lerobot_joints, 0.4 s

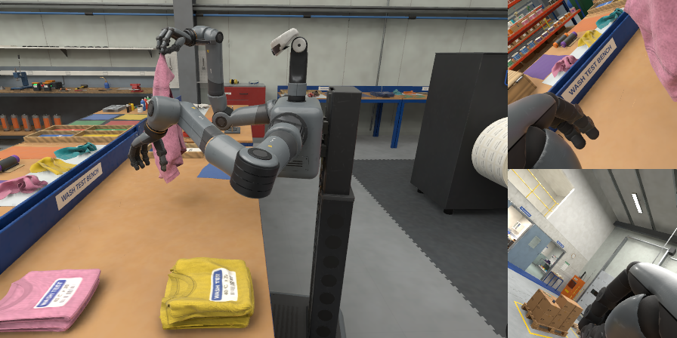R joints 73 17 8 108 64 -91 5, 538 -23 610, 34 61 -71, 34 63 70, 0, tips 19 48 121, 24 55 125, 6 51 122, -14 43 56. L joints 11 87 5 135 86 -67 33, 488 244 271, -4 -12 -99, -94 34 0, 64, tips 17 -7 123, 27 -87 125, 6 -87 125, -16 -87 121. Torso joints 650. Base. Camera 29 1125 606, 14 -93 -35, -99 -15 1
{"right_j1.pos": 72.7, "right_j2.pos": 16.8, "right_j3.pos": 8.5, "right_j4.pos": 108.4, "right_j5.pos": 63.7, "right_j6.pos": -91.0, "right_j7.pos": 4.8, "right_grip.pos": 0, "right_thumb_x.pos": 18.8, "right_thumb_y.pos": 47.6, "right_thumb_z.pos": 120.6, "right_index_x.pos": 24.2, "right_index_y.pos": 55.2, "right_index_z.pos": 125.1, "right_middle_x.pos": 5.6, "right_middle_y.pos": 50.6, "right_middle_z.pos": 122.1, "right_ring_x.pos": -13.5, "right_ring_y.pos": 42.6, "right_ring_z.pos": 56.5, "left_j1.pos": 10.8, "left_j2.pos": 87.2, "left_j3.pos": 5.0, "left_j4.pos": 135.0, "left_j5.pos": 86.1, "left_j6.pos": -67.0, "left_j7.pos": 33.4, "left_grip.pos": 66, "left_thumb_x.pos": 16.7, "left_thumb_y.pos": -6.7, "left_thumb_z.pos": 123.4, "left_index_x.pos": 27.2, "left_index_y.pos": -86.7, "left_index_z.pos": 124.9, "left_middle_x.pos": 5.6, "left_middle_y.pos": -87.3, "left_middle_z.pos": 124.5, "left_ring_x.pos": -16.2, "left_ring_y.pos": -87.1, "left_ring_z.pos": 121.3, "t1.pos": 649.9, "forward.pos": 0.0, "left.pos": 0.0, "turn_left.pos": 0.0}

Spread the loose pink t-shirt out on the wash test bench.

{"right_j1.pos": 75.1, "right_j2.pos": 16.6, "right_j3.pos": 12.9, "right_j4.pos": 103.1, "right_j5.pos": 73.8, "right_j6.pos": -94.1, "right_j7.pos": -0.5, "right_grip.pos": 0, "right_thumb_x.pos": 21.2, "right_thumb_y.pos": 69.8, "right_thumb_z.pos": 108.5, "right_index_x.pos": 23.2, "right_index_y.pos": 36.6, "right_index_z.pos": 116.8, "right_middle_x.pos": 5.6, "right_middle_y.pos": 41.4, "right_middle_z.pos": 116.3, "right_ring_x.pos": -13.4, "right_ring_y.pos": 42.6, "right_ring_z.pos": 56.4, "left_j1.pos": 12.1, "left_j2.pos": 84.5, "left_j3.pos": 5.1, "left_j4.pos": 133.0, "left_j5.pos": 90.9, "left_j6.pos": -66.8, "left_j7.pos": 33.5, "left_grip.pos": 69, "left_thumb_x.pos": 16.7, "left_thumb_y.pos": -5.7, "left_thumb_z.pos": 123.5, "left_index_x.pos": 27.2, "left_index_y.pos": -88.1, "left_index_z.pos": 124.9, "left_middle_x.pos": 5.6, "left_middle_y.pos": -87.5, "left_middle_z.pos": 124.5, "left_ring_x.pos": -16.2, "left_ring_y.pos": -88.6, "left_ring_z.pos": 121.3, "t1.pos": 649.9, "forward.pos": 0.0, "left.pos": 0.0, "turn_left.pos": 0.0}
